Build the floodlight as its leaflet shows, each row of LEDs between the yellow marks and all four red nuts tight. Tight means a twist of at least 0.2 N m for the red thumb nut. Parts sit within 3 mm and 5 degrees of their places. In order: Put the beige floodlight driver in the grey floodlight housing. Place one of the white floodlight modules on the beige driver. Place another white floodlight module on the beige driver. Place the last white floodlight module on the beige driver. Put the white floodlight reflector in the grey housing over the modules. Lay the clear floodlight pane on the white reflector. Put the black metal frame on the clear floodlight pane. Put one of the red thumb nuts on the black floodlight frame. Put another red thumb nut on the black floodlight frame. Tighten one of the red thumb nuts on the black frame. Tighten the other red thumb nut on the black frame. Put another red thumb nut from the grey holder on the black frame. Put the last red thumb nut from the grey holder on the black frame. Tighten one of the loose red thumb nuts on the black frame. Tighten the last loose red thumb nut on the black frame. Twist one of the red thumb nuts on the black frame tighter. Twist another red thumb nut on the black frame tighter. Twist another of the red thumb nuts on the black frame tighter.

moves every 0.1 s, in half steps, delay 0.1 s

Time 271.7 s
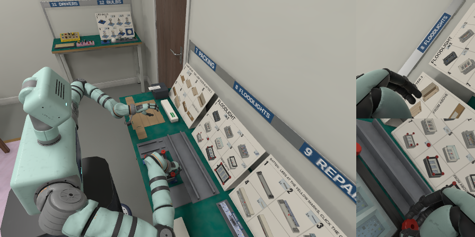C542 R499715389499600500586501551016t513526604i521552605m502556605e491672302 L471688475571564528435575492037t513486605i518437605m503436605e361660496

Rt498499499i499501500m499503500
Rt499499499i499502500m499503500
Rt500495500i499506500m500506500
Rt501490500i499511500m501508500
Rt502489501i499512500m502505501
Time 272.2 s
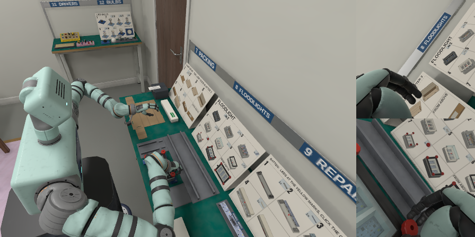C542 R500715389499600499586501551026t511521604i519557605m501562605e491672302 L471688475571564528435575492037t513486605i518437605m503436605e361660496

Rt502494500i498506500m502501500
Rt501499500i499501500
Rt500502500m501498500
hold
hold
R498494499
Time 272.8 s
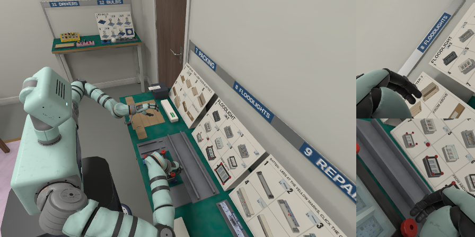C542 R500715389499600499586501551037t512515604i518564605m503564605e491672302 L471688475571564528435575492037t513486605i518437605m503436605e361660496

R498482499
R499472497
R499468497
R499470497500492500500
R499482497500456500500
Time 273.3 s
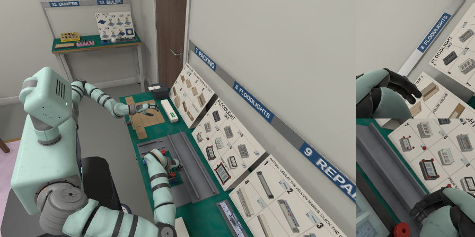C542 R500709389499600499585501553037t512515604i518564605m503564605e492669302 L471688475571564528435575492037t513486605i518437605m503436605e361660496

R499492497500416500500
R499498497500398500500
R499498497502396501500
R501496498502396501500
R499496497502402501500e502498510
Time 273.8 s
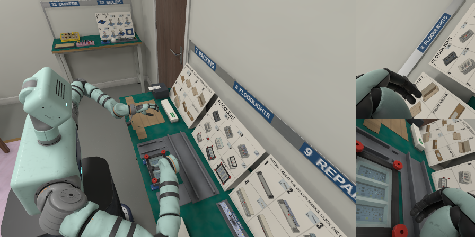C542 R499709388501600498510502599037t512515604i518564605m503564605e491664293 L471688475571564528435575492037t513486605i518437605m503436605e361660496

R482496490504430502500
R461496484501458503500
R449498477499466502500
R442498473500466500500
R442496473500466500500
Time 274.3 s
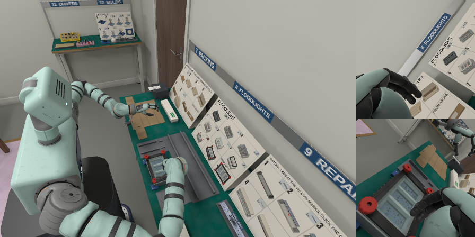C542 R489709384501600500462501593037t512515604i518564605m503564605e491665292 L471688475571564528435575492037t513486605i518437605m503436605e361660496

R444498474499466502500
R449498477499470502500
R458498480499476502500
R474498489499486502500
hold
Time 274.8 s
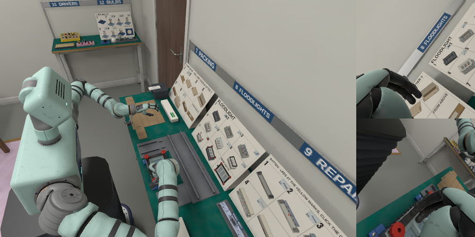C542 R477709379500600500441500581037t512515604i518564605m503564605e490666290 L471688475571564528435575492037t513486605i518437605m503436605e361660496

R499498497500498500500
hold
hold
R498514499t500502500i500498500m500498500
R498528499500502500500t501504500
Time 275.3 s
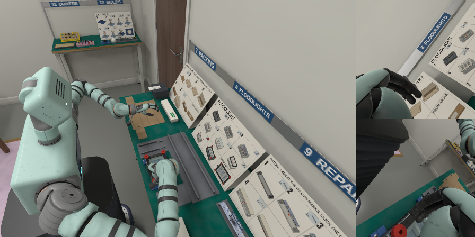C542 R477710379500600500440500580036t512515604i518564605m503563605e490667290 L471688475571564528435575492037t513486605i518437605m503436605e361660496

R498528499t501513498i499492499m500495499
R499522497t500503500i500497500m500497500
R499512497t500506500i500492500m500492500
R498502499500502500500t500498501m500494501
R498498499500504500500t501509498i500495499m500498499
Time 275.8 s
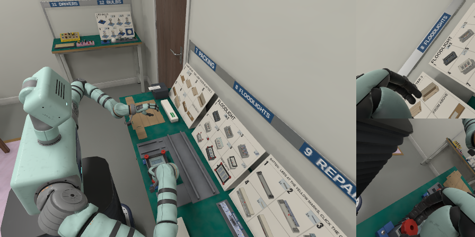C542 R477716379500600499441500581022t513522604i518556605m503556605e488670290 L471688475571564528435575492037t513486605i518437605m503436605e361660496

R498496499500504500500t502522492i499489496m500497497
Rt504532486i499483493m500493496
R498496499502508501500t503531485i499483492m500492496
R499496502502532501500t503532484i499480492m501491497
R499496502501556498500m501491496
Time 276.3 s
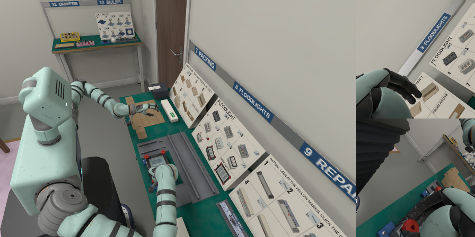C542 R477716379499600500452500588017t514526603i517554604m503555604e488670288 L471688475571564528435575492037t513486605i518437605m503436605e361660496

R499496502499576497500t503534482i500477490m501487495e487506473
R501496503500588500500
R501496503502594501500t504532484i501478491m500488496
R502498501501596498500t505533483i503478491m500488496e486544514
R504496500501596498500t505535481i503477490m501487495
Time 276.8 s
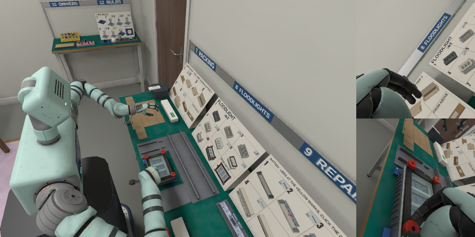C542 R476716380499600499532501595017t511525603i513554604m503555604e484676285 L471688475571564528435575492037t513486605i518437605m503436605e361660496

R504496500501594498500t506535482
R505498498501588498500
R503496499501574498500t510535482i496482492m500486494
R503496499499544497500t513535482
hold
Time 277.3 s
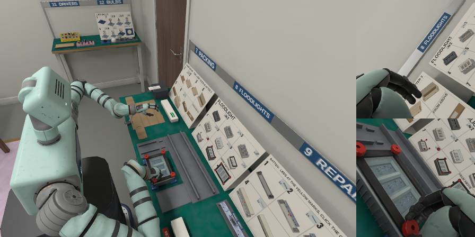C542 R477716381500600501586500552015t502526602i517551604m504556605e482687299 L471688475571565528435575492037t513486605i518437605m503436605e361660496

Rt519536481
L501494492503500499500
Rt521537480
hold
Rt516530488i501486494m500490496
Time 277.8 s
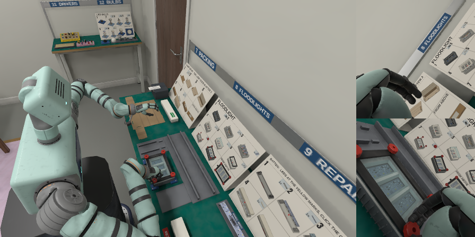C542 R477716381500600501586500551016t504525603i515552604m503555605e482687299 L471688475571564529435576493037t513486605i518437605m503436605e361660496

Rt505511498i501495499m500496499
Rt498500500i499500500m500501500
Rt498499500i498501500m501502500
Rt499499500i498502500m500502500
Rt500499499i499501499m500503500
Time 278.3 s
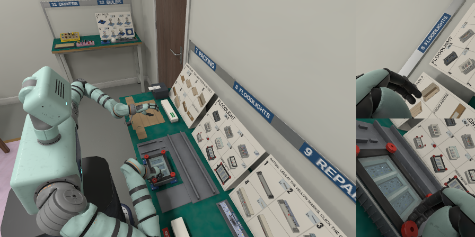C542 R478715380500600501586499551021t503522604i515555605m503557605e482687299 L471688475571564529435576493037t513486605i518437605m503436605e361660496

Rt501494499i500505500m500506500
R496498498499500502500t506490500i501511500m500508500
Rt507492501i501513500m500505500
Rt507496501i502506500
Rt505500501i502500501
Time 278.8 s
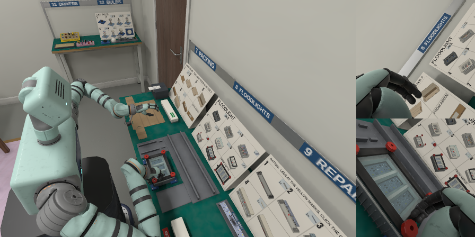C542 R477715380500600500586500550039t509514604i516567604m503564605e482687299 L471688475571564529435576493037t513486605i518437605m503436605e361660496

Ri501497501
hold
R499496497
R499494497
R499484497
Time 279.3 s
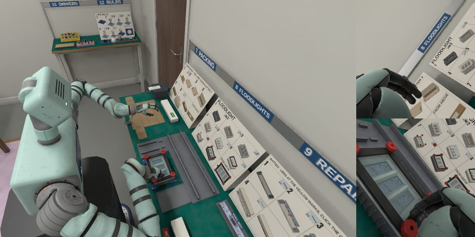C542 R477715380499600500586500551037t512515604i517564605m503564605e482687299 L471688475571564529435576493037t513486605i518437605m503436605e361660496

R499472497
R499468497
R498470499500492500500
R498482499500456500500
R499494497500416500500
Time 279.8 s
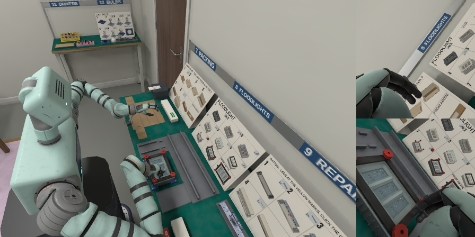C542 R477709380499600499578501563037t512515604i517564605m503564605e484683297 L471688475571564529435576493037t513486605i518437605m503436605e361660496

R500498496500400500500 L499496497
R500496496502396501500
R499496497502394501500e501472466
R500496506504400502500
R489496532504430502500
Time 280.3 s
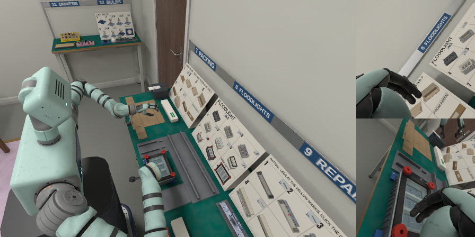C542 R477709380500600499492501600037t512515604i517564605m503564605e485675286 L471688475571564529435576493037t513486605i518437605m503436605e361660496

R476496557502458501500
R467496575500466500500
R463496584502468501500
R461498588502466501500
R462496586500466500500e499508606
